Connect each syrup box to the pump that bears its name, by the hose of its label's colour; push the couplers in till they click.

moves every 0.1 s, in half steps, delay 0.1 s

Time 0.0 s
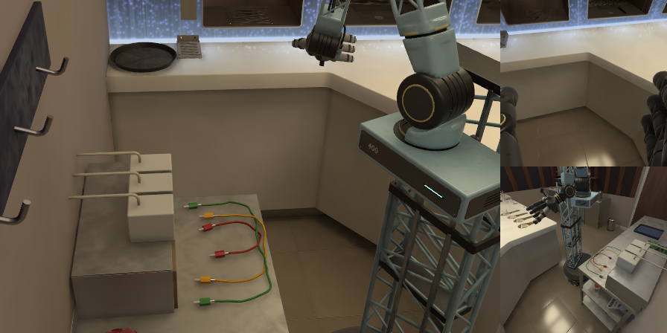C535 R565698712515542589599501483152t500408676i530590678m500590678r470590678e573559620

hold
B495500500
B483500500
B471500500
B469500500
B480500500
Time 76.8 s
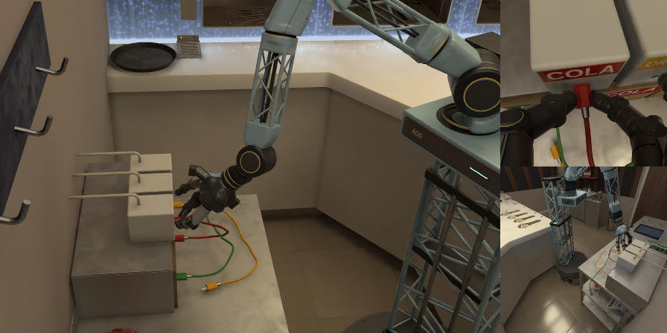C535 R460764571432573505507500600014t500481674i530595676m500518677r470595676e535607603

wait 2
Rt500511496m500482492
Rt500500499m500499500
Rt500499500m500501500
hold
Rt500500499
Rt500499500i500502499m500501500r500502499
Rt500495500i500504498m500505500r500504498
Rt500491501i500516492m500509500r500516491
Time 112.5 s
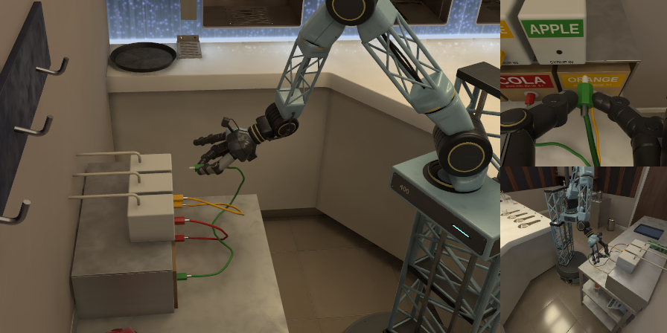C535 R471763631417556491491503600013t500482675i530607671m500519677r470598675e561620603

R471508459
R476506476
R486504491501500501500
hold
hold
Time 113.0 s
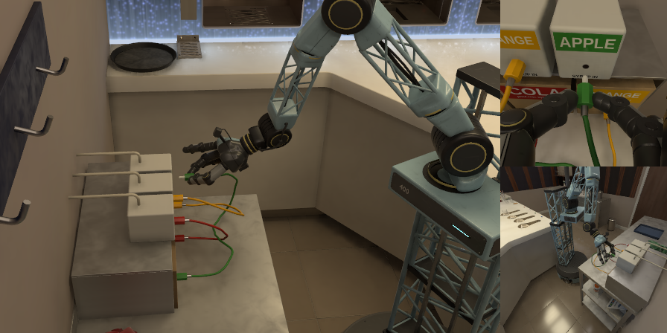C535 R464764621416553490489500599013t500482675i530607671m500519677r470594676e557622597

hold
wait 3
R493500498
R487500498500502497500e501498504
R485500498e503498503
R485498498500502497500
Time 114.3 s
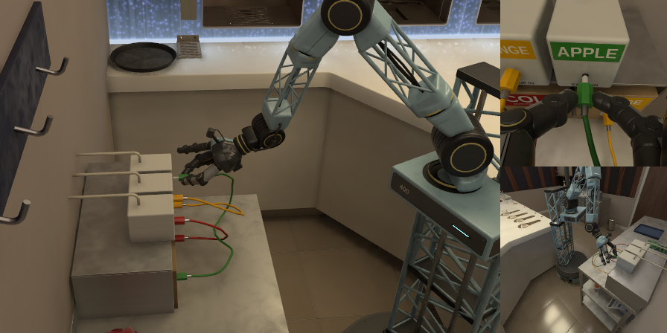C535 R460764621417555491490500599013t500482675i530607671m500519677r470594676e557623597

R486498497
R485498498
R483500496
R480500496
R480500496
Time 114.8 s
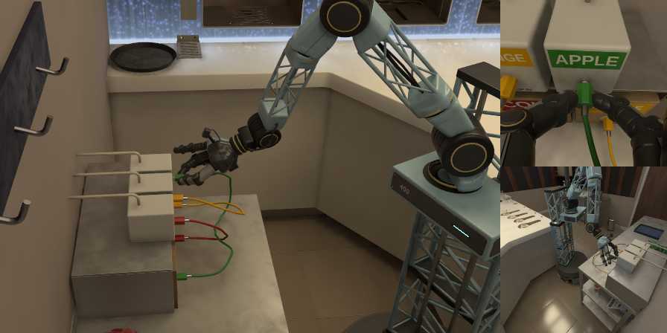C535 R457765621417555491490500599013t500482675i530607671m500519677r470594676e556624596

R478498496
R475500496
R478500496
R483500496t500523489m500463481
hold
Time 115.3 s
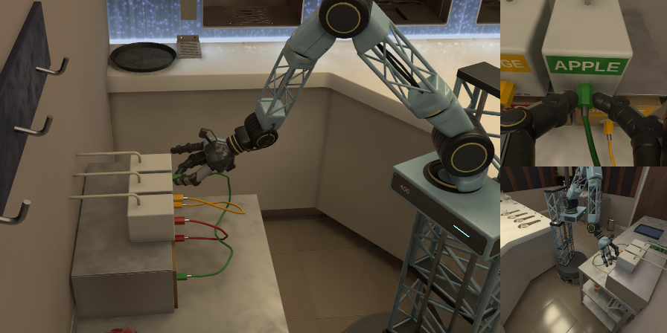C535 R455765620417555491490500599013t500482675i530607671m500519677r470594676e555624596

hold
R489500497
R493500498
R499500499
R503500500
R504500499
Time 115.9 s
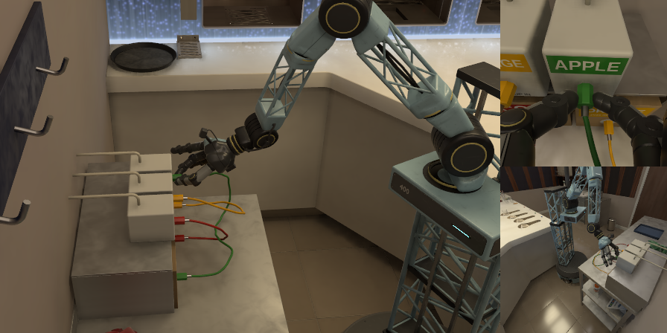C535 R455765620417555492490500599013t500483674i530607671m500519677r470594676e556624596

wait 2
Rt500512495m500480492
Rt500499500i500501500m500499500
Rm500501500
hold
Rt500499500i500500501
Rt500498500i500500501m500499500r500502499
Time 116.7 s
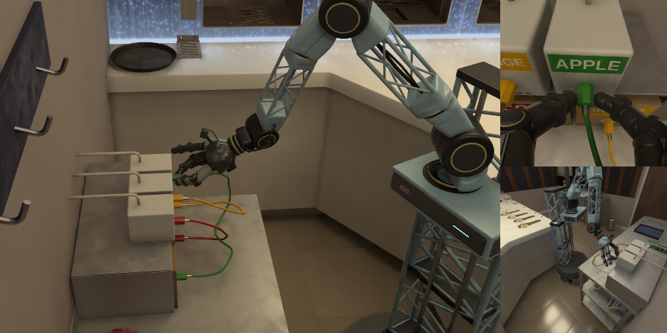C535 R455765620417555491490500599018t500481675i530607671m500522678r470594676e556624596

Rt500494500i500502499m500503499r500506498
Rt500490500i500511492m500508499r500517491
Rt500491501i500514489r500520489
Ri500513490m500504501r500519488
Ri500509493m500500501r500513490
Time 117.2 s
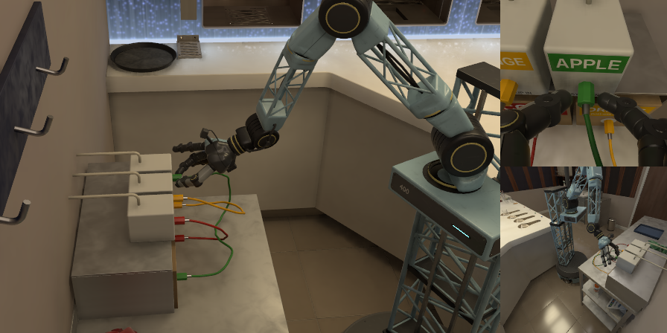C535 R455765620417555491490500599034t500472675i530617664m500529677r470613666e556624596

Rr500508493
R506494500t500496500i500502498m500502500r500505496
R517484504i500502498r500503497
R534470504r500505496
R548458505
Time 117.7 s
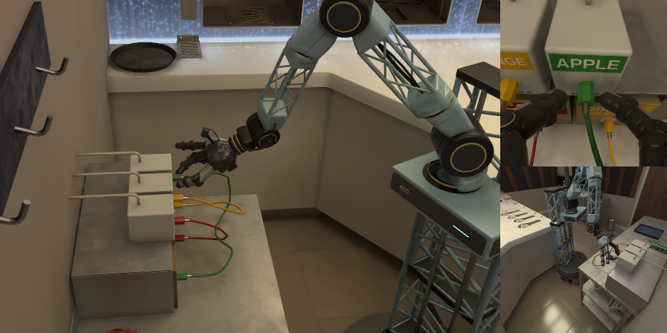C535 R457763621417555491490500599040t500467676i530622659m500531678r470622659e559621596

R562446505i500503497r500502498
R572434507
R582428509i500504497e594432514
R585426509
R582428509i500502498
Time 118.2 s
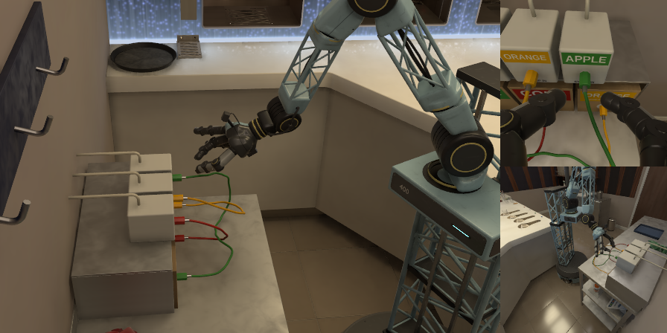C535 R475748622416554492490500600041t500467676i530624658m500531678r470624657e579606597

R572434507
R563442507
R552452506
R537466504
R518484502
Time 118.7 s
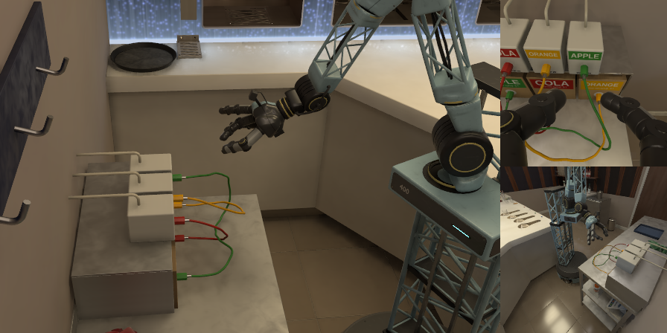C535 R490734624416554492490500600041t500467676i530625657m500531678r470625657e597597598

hold
hold
hold
hold
hold
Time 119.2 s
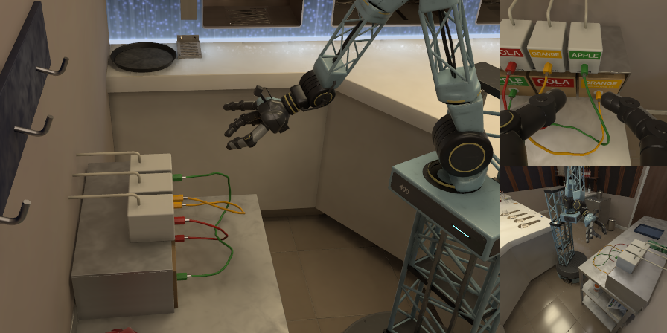C535 R492732624417555491490500599041t500467676i530625657m500531678r470625657e601595598

hold
hold
hold
hold
hold
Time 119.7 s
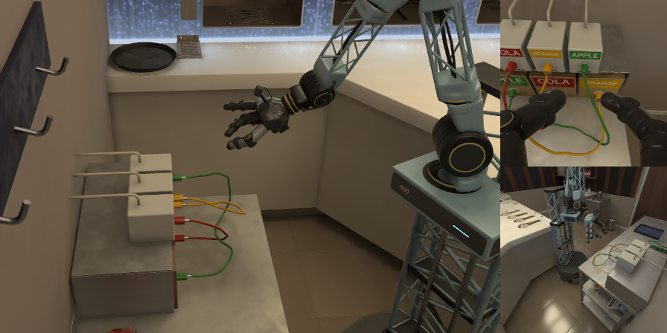C535 R492732624417555491490500599041t500467676i530625657m500531678r470625657e601595598

hold
hold
hold
hold
hold
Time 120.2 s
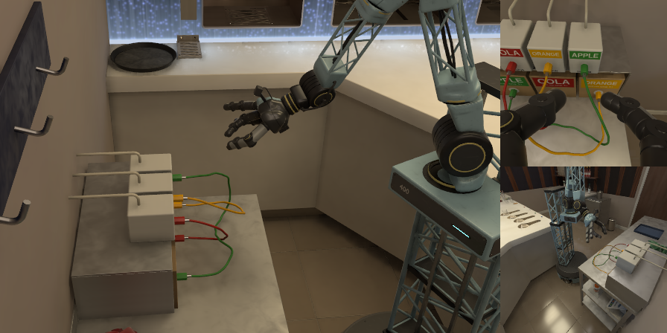C535 R492732624417555491490500599041t500467676i530625657m500531678r470625657e601595598

done
